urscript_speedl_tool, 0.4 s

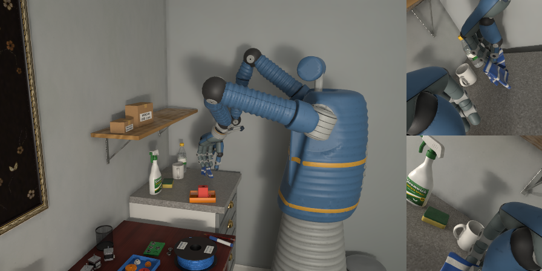R 28 607 2115, -12 99 2, -97 -12 23, 0, tips 27 65 196, 37 88 200, 7 84 198, -22 82 194. L 57 571 1841, 0 100 -1, 57 -1 -82, 41, tips 27 -41 198, 37 -108 199, 7 -108 199, -22 -109 194. Camera 1637, 0 21 98, 100 0 0

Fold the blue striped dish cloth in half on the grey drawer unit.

speedl(in_tool([0.000, 0.003, -0.001, -0.01, -0.01, 0.05]), a=5) # right
rq_move(255) # right
set_thumb([0.000, 0.000, 0.000]) # right
set_index([0.000, 0.000, 0.000]) # right
set_middle([0.000, 0.000, 0.000]) # right
set_ring([0.000, 0.000, 0.000]) # right
speedl(in_tool([0.000, 0.000, 0.000, 0.00, 0.00, 0.00]), a=5) # left
rq_move(188) # left
set_thumb([0.000, 0.000, 0.000]) # left
set_index([0.000, 0.000, 0.000]) # left
set_middle([0.000, 0.000, 0.000]) # left
set_ring([0.000, 0.000, 0.000]) # left
